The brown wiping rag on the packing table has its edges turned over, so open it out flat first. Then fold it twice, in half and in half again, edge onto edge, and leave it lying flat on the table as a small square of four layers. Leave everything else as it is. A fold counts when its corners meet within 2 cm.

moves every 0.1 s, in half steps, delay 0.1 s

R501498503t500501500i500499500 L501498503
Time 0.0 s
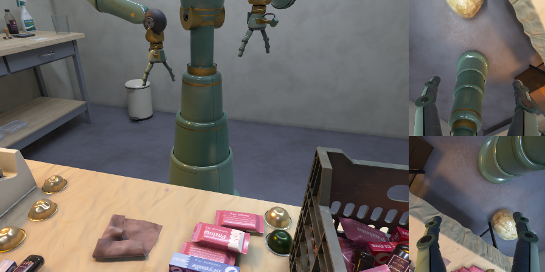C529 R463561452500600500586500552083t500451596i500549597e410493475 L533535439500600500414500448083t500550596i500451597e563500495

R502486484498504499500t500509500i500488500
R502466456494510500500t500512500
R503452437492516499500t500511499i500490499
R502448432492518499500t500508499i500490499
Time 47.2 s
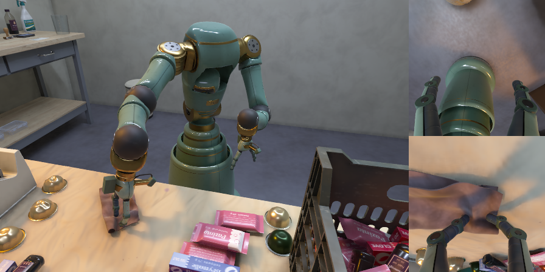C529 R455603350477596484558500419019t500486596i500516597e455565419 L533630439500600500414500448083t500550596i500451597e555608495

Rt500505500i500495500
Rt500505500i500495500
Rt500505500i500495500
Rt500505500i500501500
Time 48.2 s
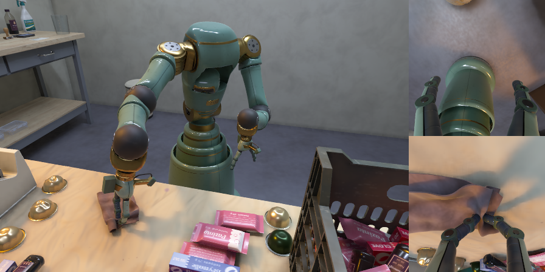C529 R454603350477596484558501419001t500500596i500511596e455565419 L533630439500600500414500448083t500550596i500451597e555608495

R500500504
R497492507498500499500
R496480509497500497500
R494470517495500496500
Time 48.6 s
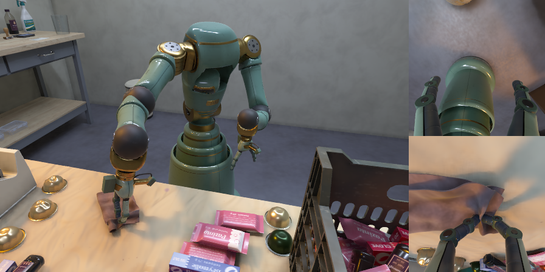C529 R454603350477596484558500419000t500499596i500510595e454565420 L533630439500600500414500448083t500550596i500451597e555608495

R491466522491500495500
R490470526488500493500e445504520
R487474529488500491500
R486482531487500491500
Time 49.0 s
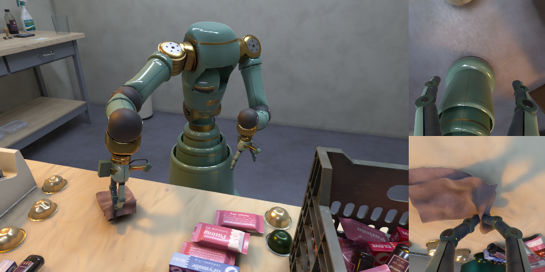C529 R452596354482596477558492419000t500499596i500510595e444567423 L533630439500600500414500448083t500550596i500451597e555608495

R487488527488500491500
R493492519494500493500
hold
hold
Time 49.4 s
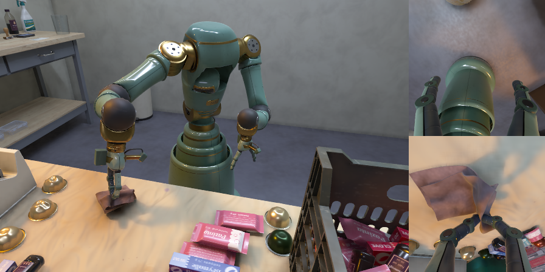C529 R450594358487595471558484420000t500500596i500510595e434567429 L533630439500600500414500448083t500550596i500451597e555608495

hold
hold
hold
R499498502
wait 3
R493500512490508494500
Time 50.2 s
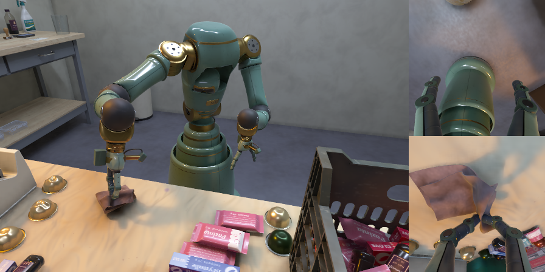C529 R450594358487595471557484420000t500500596i500510595e434567429 L533630439500600500414500448083t500550596i500451597e555608495

R485504522479516488500
R484506526477514487500
R490508522483510489500
R491512518487508491500
